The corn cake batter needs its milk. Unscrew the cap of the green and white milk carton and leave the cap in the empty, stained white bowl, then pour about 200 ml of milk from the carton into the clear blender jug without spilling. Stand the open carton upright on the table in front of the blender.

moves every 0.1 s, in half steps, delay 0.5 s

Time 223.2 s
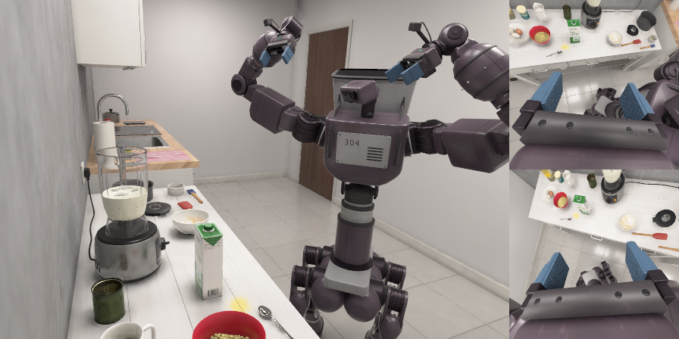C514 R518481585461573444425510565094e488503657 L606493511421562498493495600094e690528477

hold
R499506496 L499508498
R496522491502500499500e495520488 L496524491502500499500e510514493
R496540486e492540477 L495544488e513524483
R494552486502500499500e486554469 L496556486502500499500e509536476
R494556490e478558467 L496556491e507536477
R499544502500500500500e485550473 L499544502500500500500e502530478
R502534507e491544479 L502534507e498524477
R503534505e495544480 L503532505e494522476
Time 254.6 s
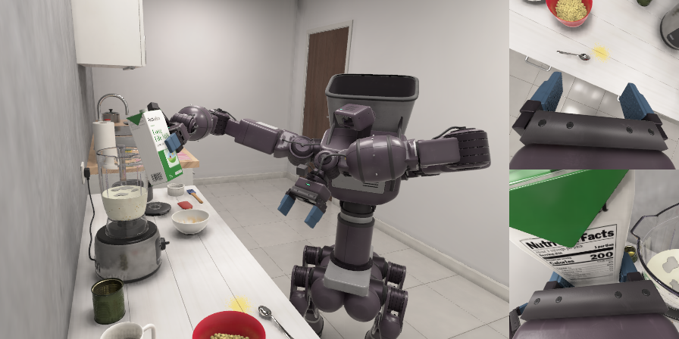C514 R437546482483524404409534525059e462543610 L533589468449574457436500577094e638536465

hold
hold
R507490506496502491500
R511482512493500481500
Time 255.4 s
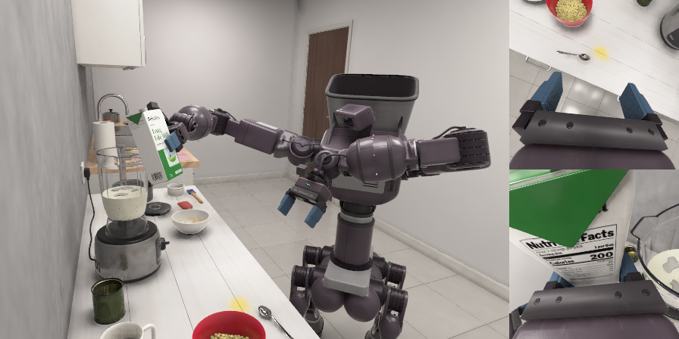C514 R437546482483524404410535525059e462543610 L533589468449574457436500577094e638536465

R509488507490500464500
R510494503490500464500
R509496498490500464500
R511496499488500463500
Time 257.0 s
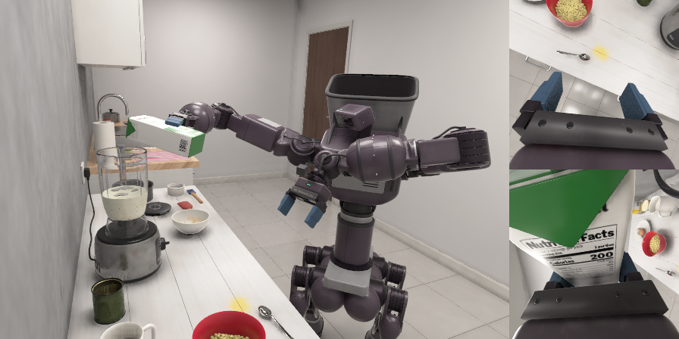C514 R444537486499504400482598504059e465537616 L533589468449574457436500577094e638536465

R500484500494500490500
R500482500496500491500
R500484500497500489500
R498484499495500488500
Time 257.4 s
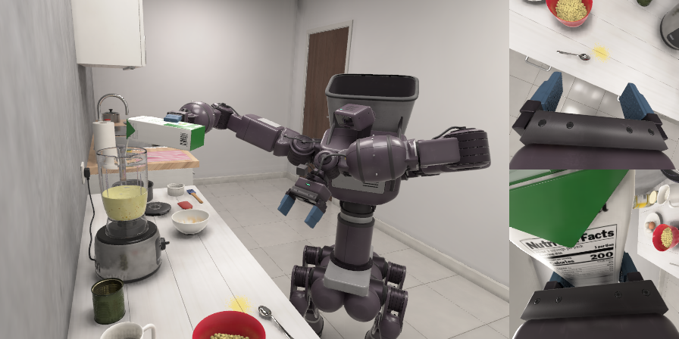C514 R444535486499502400493600502059e465537616 L533589468449574457436500577094e638536465

R498486499496500491500
R500488500498500493500
hold
hold
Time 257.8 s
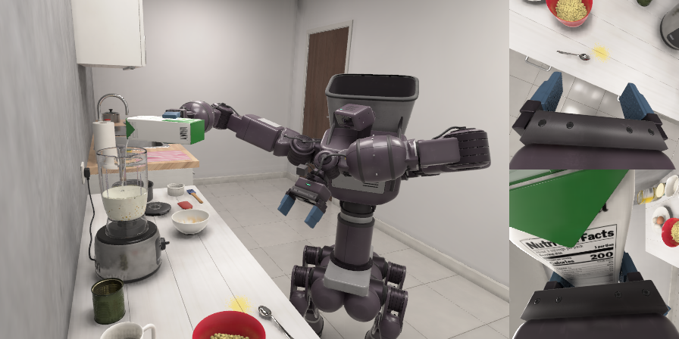C514 R444532486500499400501600499059e465537616 L533589468449574457436500577094e638536465

hold
R500496500
hold
hold
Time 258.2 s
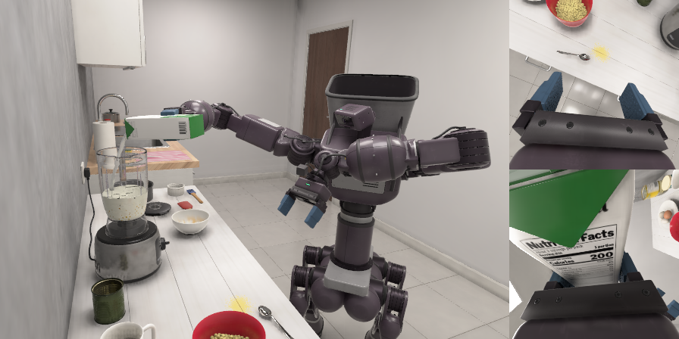C514 R443530486499498400508600498059e465537616 L533589468449574457436500577094e638536465

R502496501
hold
hold
hold
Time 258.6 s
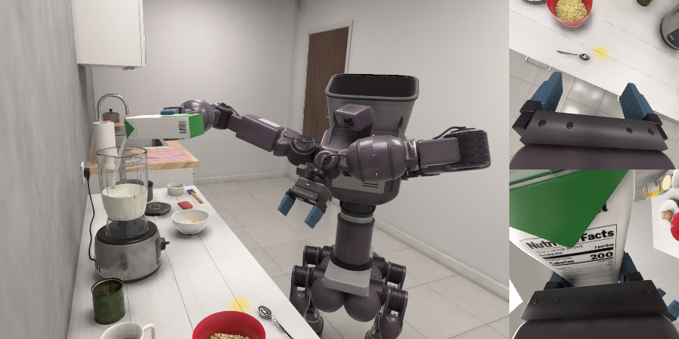C514 R443530486499498400508600498059e465537616 L533589468449574457436500577094e638536465

hold
hold
hold
hold
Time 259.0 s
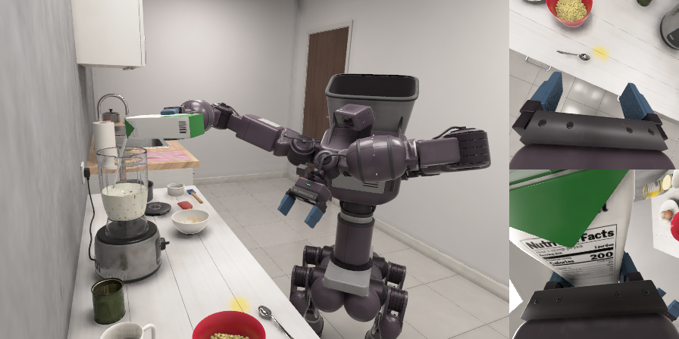C514 R443530486499498400508600498059e465537616 L533589468449574457436500577094e638536465

hold
hold
hold
hold
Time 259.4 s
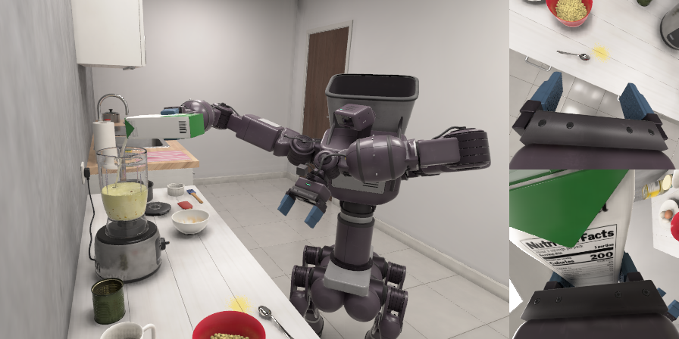C514 R443530486499498400508600498059e465537616 L533589468449574457436500577094e638536465

hold
hold
hold
hold
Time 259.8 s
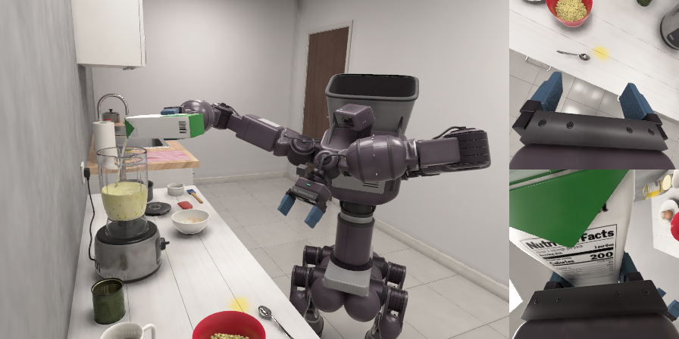C514 R443530486499498400508600498059e465537616 L533589468449574457436500577094e638536465

hold
hold
hold
R502508501501500511500
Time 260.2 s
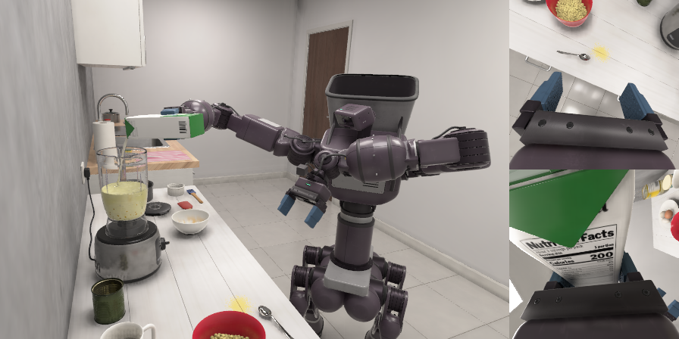C514 R443530486499498400508600498059e465537616 L533589468449574457436500577094e638536465

R504518499505500520500
R502524499506500529500
R502526501509500534500
R499524502509500534500
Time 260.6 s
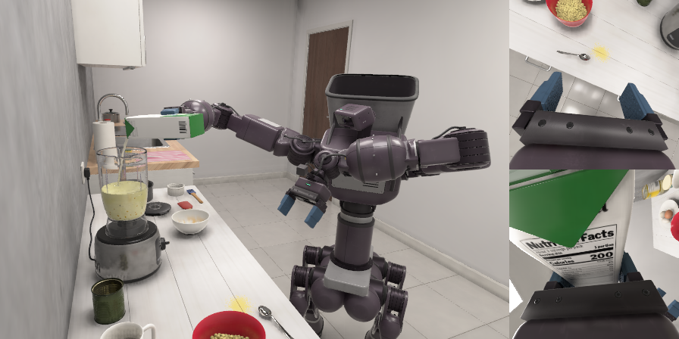C514 R443530486499498400508600498059e465537616 L533589468449574457436500577094e638536465

R498518501506500529500
R500508500504500516500
hold
hold
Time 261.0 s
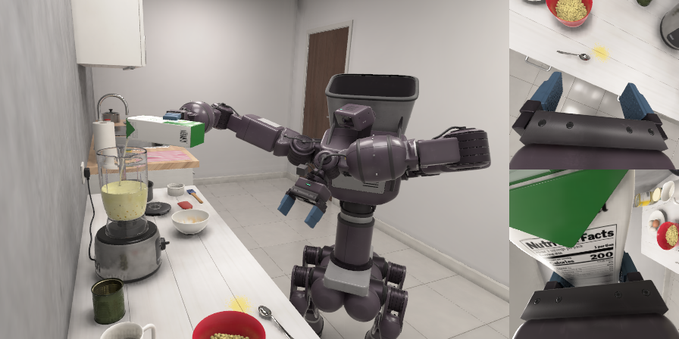C514 R444535486499502400492600502059e465537616 L533589468449574457436500577094e638536465

hold
R500496500
hold
R500496500
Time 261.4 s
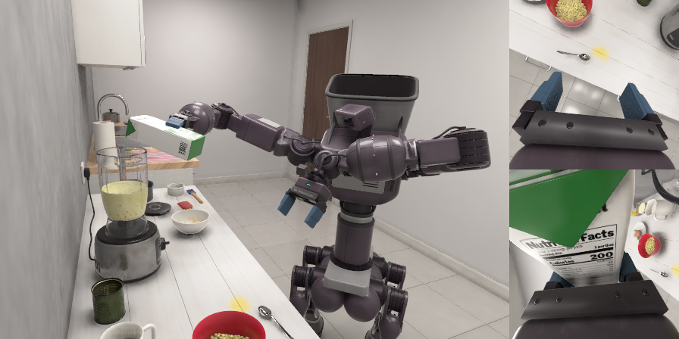C514 R444538486499507400475597507059e465537616 L533589468449574457436500577094e638536465

hold
R500496500
hold
hold
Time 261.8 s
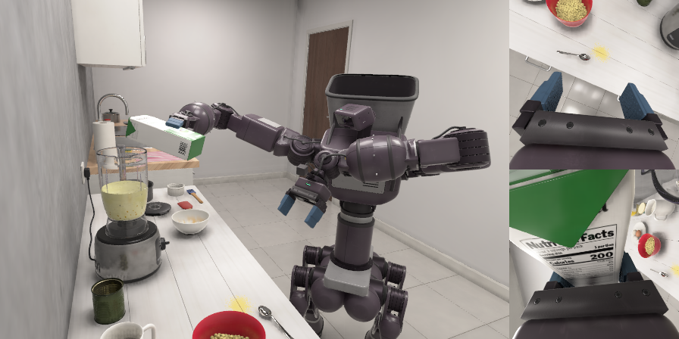C514 R444538486499507400475597507059e465537616 L533589468449574457436500577094e638536465

R498498499500500506500
R496500501504500516500
R493502502506500524500
R491502504508502531500
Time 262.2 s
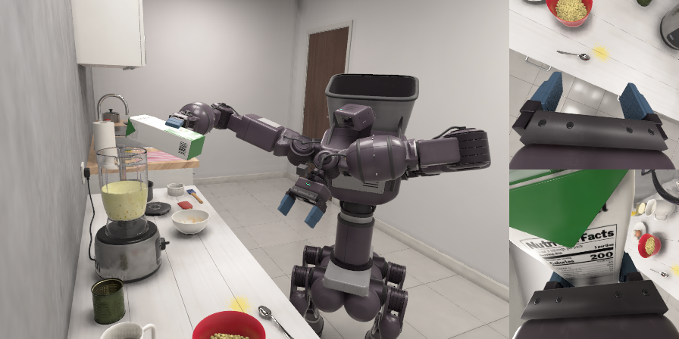C514 R443538486499507400475597507059e465537616 L533589468449574457436500577094e638536465

R491502504509500536500
R491502502509500536500
R493500502509500536500
R495500503509500536500
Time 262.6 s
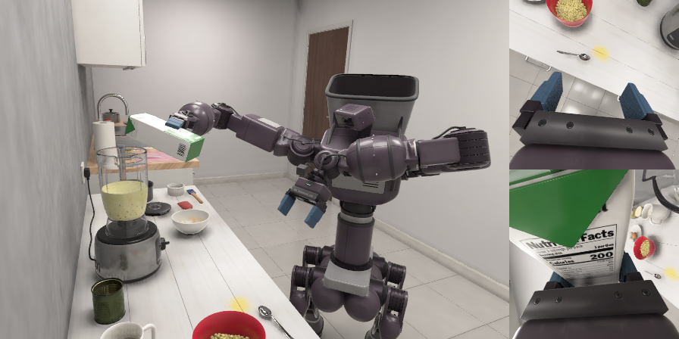C514 R443539486498509400467594509059e465537616 L533589468449574457436500577094e638536465

R498498501509500536500
R500502500509502534500
R505510497509500534500
R511514497509500536500
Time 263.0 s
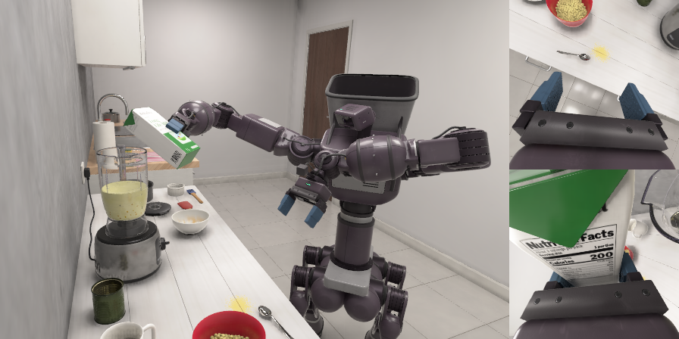C514 R441540487495515401443581515059e465536616 L533589468449574457436500577094e638536465

R514518496509500536500
R516518496509500536500
R517522492510500536500
R517526490510500536500
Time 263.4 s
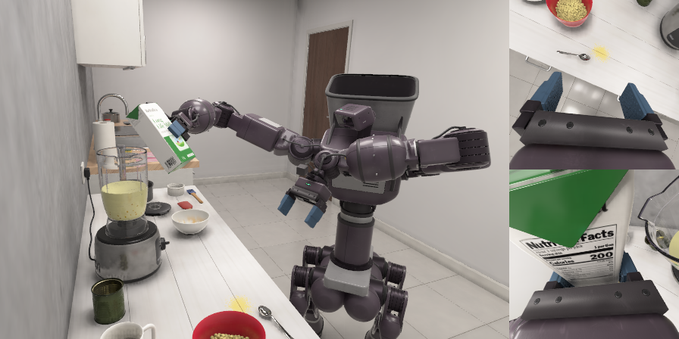C514 R440540487489520403424562521059e465535616 L533589468449574457436500577094e638536465

R519532491509498536500
R523538494507494535500
R526558503506486531500
R526572510506480524500
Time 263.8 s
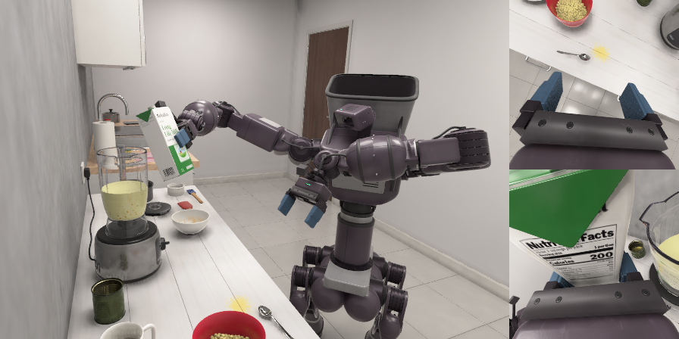C514 R443545486484524404410537524059e466535615 L533589468449574457436500577094e638536465

R518554511502484515500
R509524507500490506500
R505510505499494502500
R503508505500496500500
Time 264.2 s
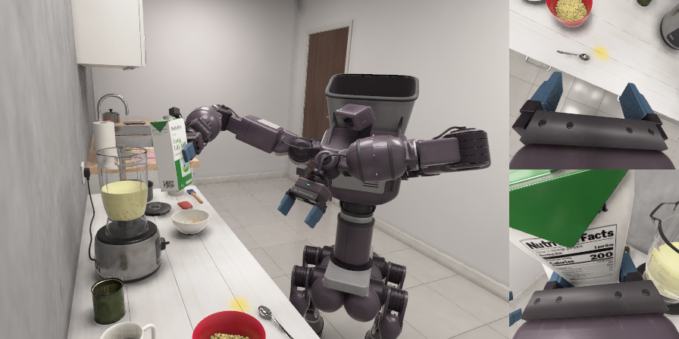C514 R448553484480525405403510523059e464538614 L533589468449574457436500577094e638536465

R501508502500496500500
R501510502499496502500
R503508503499496502500
R503506503499496502500
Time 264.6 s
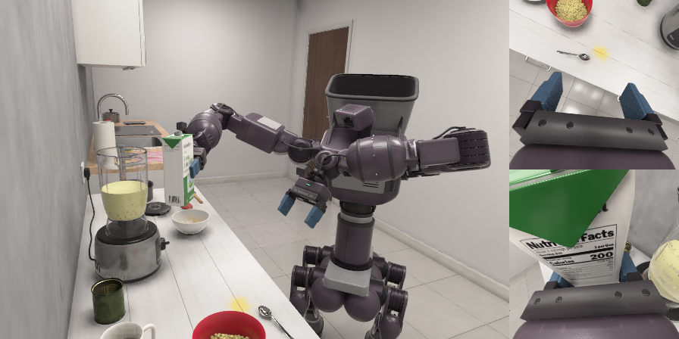C514 R451563486488525404401501513059e465537615 L533589468449574457436500577094e638536465

R503508503500496500500
R503508503498496499500
R501510502498496501500
R504508501498496501500
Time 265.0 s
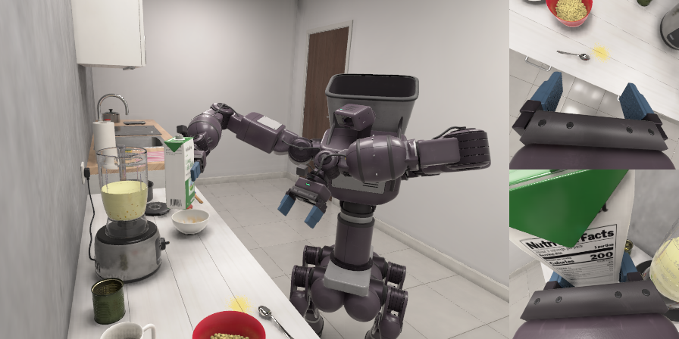C514 R451566487490526404401500510059e465537615 L533589468449574457436500577094e638536465

R506510502500496500500
R503508503499496502500
R501508504499496502500
R503506505498496501500e496508505
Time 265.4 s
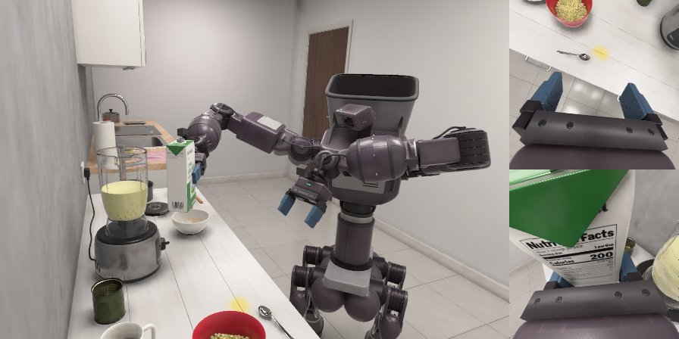C514 R452568488493526404400500507059e465537616 L533589468449574457436500577094e638536465

R505508504498496501500e495510503
R505512504498494501500e495512503
R509518507498490499500e495510503
R513526512498484499500e497508503
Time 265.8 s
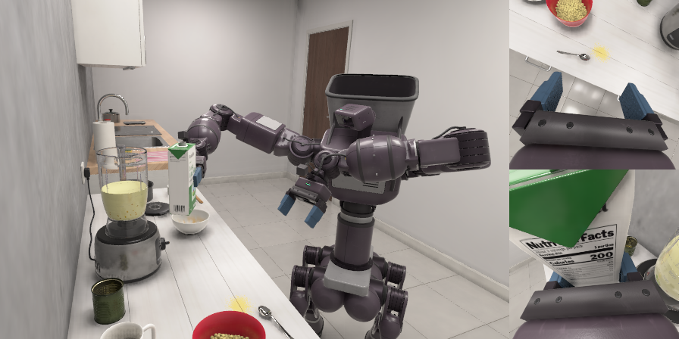C514 R452571488496527404400499504059e464538616 L533589468449574457436500577094e638536465

R515540515498482499500e496510499
R511542512498484499500
R507536510500486500500
R510540517499484502500
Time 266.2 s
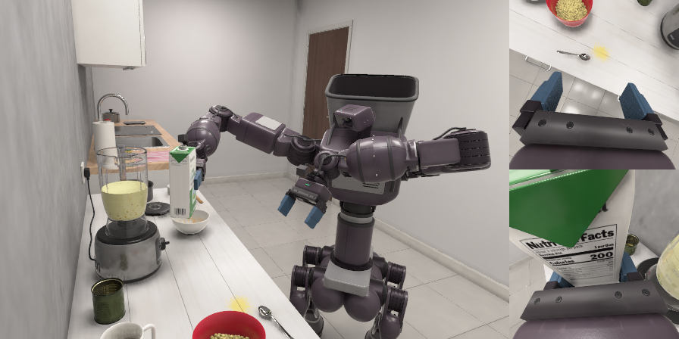C514 R452573489498526404400499502059e464540616 L533589468449575457436500577094e638537465

R515566527500474500500
R520592533500464500500
R521602535500462500500
R521596535500466500500e491516458
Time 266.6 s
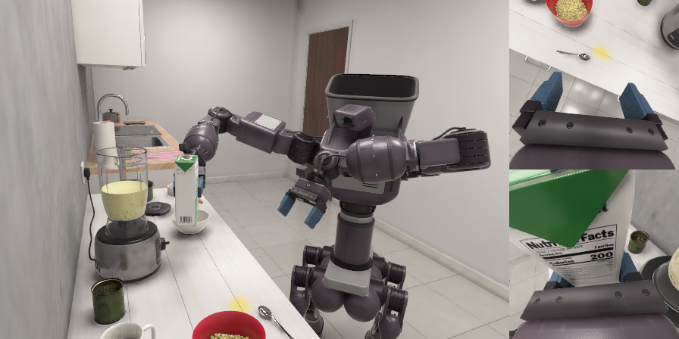C514 R454581492509526404400500490059e464541616 L533589468449575457436500577094e638537465

R517584530500472500500
R513570520500478500500
R508564515502486501500
R505548505500494500500
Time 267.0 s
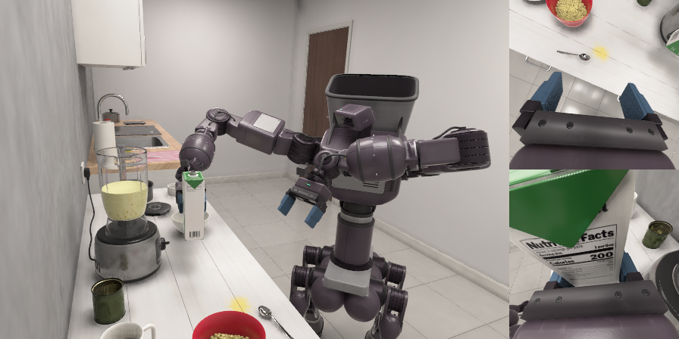C514 R458597497529526408405499469059e463543614 L533589468449575457436500577094e638537465

R503536503
R501532502
R500528500
R501522498
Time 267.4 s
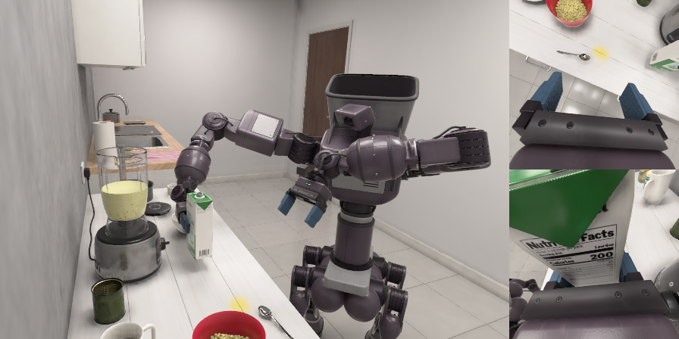C514 R461615503546526415412500452059e460546605 L533589468449574457436500577094e638536466

hold
hold
hold
hold
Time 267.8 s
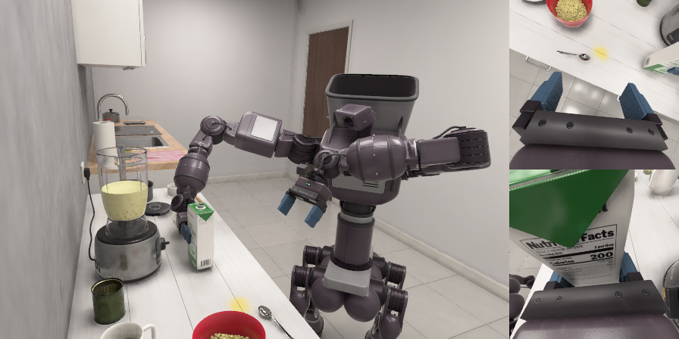C514 R461623504547526416413499451059e459550600 L533589468449574457436500577094e638536465

R499502502500498500535
hold
R500502500502500501500
hold
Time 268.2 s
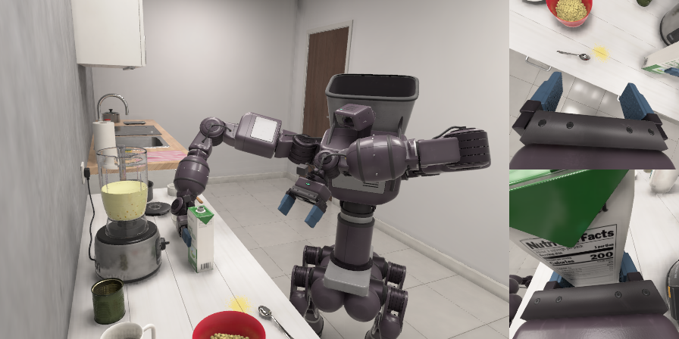C514 R461625503547526416413499451059e459551598 L533589468449574457436500577094e638536465

hold
hold
hold
hold
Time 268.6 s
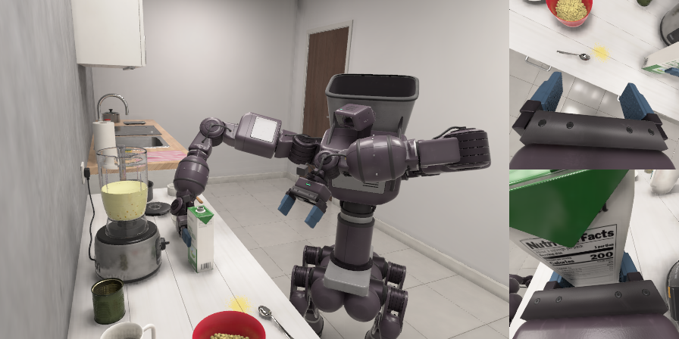C514 R461625503548525416413499450059e459552598 L533589468449574457436500577094e638536465

R497496503
R492490512
R487482525
R478470542
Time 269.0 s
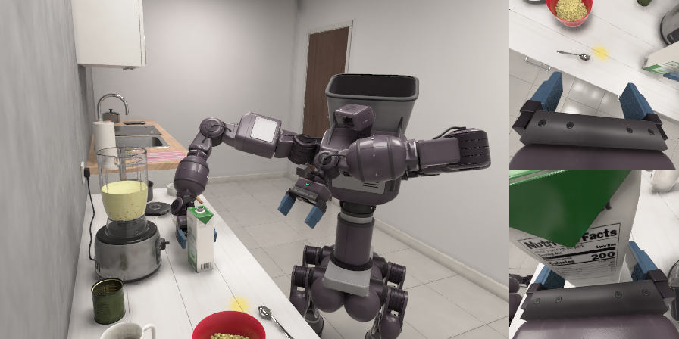C514 R461626503548526416413500450094e459552598 L533589468449574457436500577094e638537465

R471458552
R473442553504500501500
R481426546507502504500
R490412537510504507500
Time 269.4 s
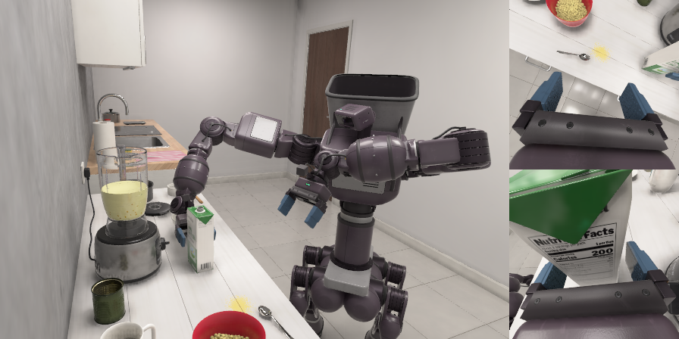C514 R460624505548526416413500451094e459551599 L533589468449574457436500577094e638537465

R496416528510504507500
R498440516507502504500
R497464510506500502500
R498474506504500501500
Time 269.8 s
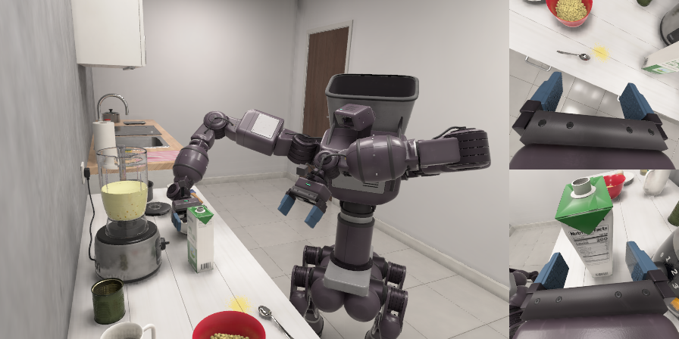C514 R455614516547528416413500451094e461546611 L533589468449574457436500577094e638537465

R502472509504500501500
R502468509503502503500
R500472508504502501500
R498472506504500501500
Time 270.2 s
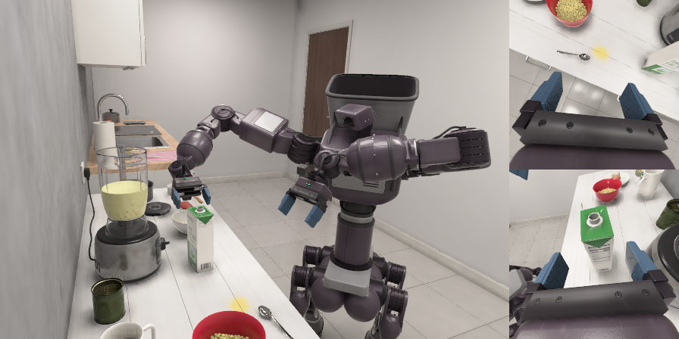C514 R454599521544535417412499453094e467540625 L533589468449574457436500577094e638536465

R501478504504500501500
hold
hold
hold
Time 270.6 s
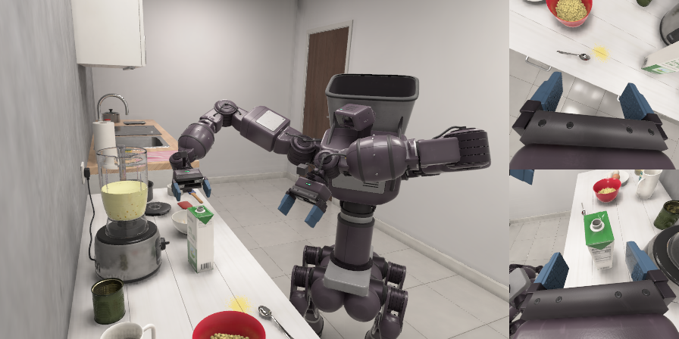C514 R454592523543539418411499454094e469535627 L533588468449574457436500577094e638536465

R498500499
hold
hold
hold
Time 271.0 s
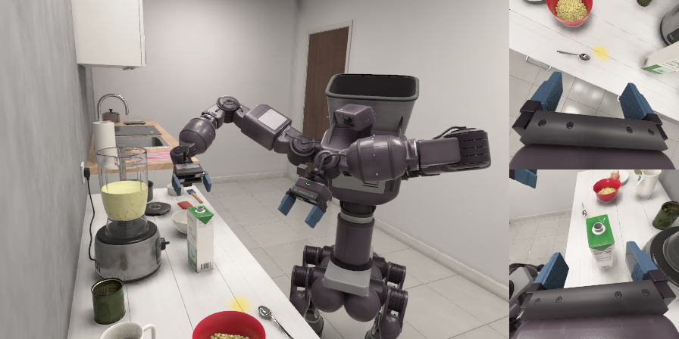C514 R454589524542541419411500454094e471531628 L533589468449574457436500577094e638536465

hold
hold
hold
hold
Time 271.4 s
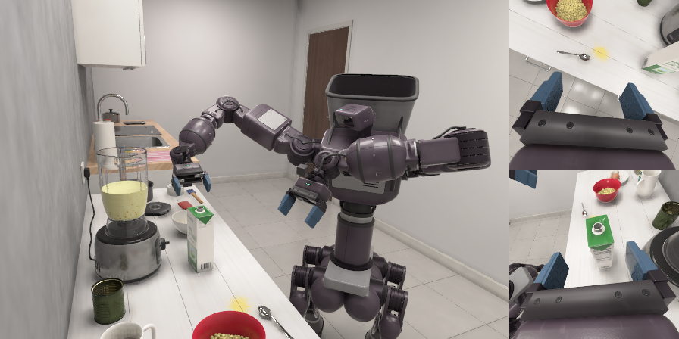C514 R454589524542541419411500454094e471531628 L533589468449574457436500577094e638536465

hold
hold
hold
hold
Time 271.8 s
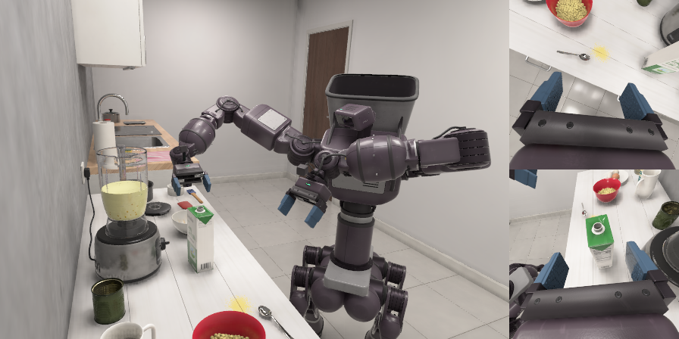C514 R454589524542541419411500454094e471531628 L533589468449574457436500577094e638536465

hold
hold
hold
hold
